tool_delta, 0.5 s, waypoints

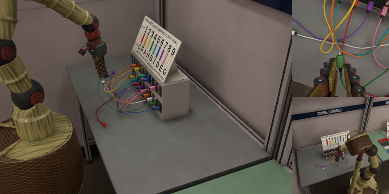R -233 722 1413, 11 99 12, 68 1 -73, 13. Base. Camera 1737, -1 52 85, 100 3 0

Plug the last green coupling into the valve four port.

R597565491492500540487 B500500500
